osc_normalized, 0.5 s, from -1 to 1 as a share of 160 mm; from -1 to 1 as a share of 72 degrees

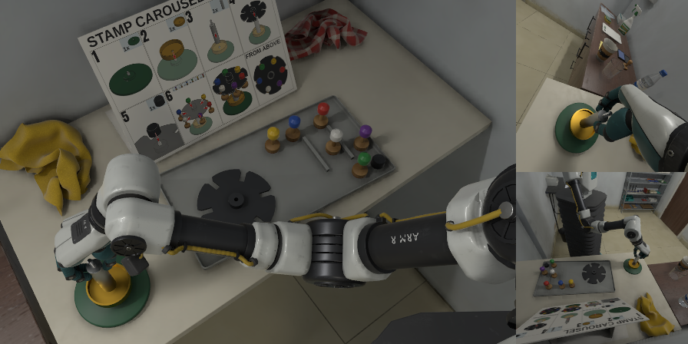R 544 -285 125, 0 1 -100, 96 28 0, 18, tips 15 31 124, 23 64 125, 6 65 125, -10 40 58, -21 40 53. Base. Camera 294 -8 885, -3 -52 -85, -100 2 2

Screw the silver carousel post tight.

[-0.001, 0.002, 0.001, -0.001, -0.001, -0.812, 0.92, 0.000, 0.000, 0.000, 0.000, 0.000, 0.000, 0.000, 0.000, 0.000, -0.006, 0.004, -0.004, -0.002, 0.005, -0.010, 0.000, 0.000, 0.000]
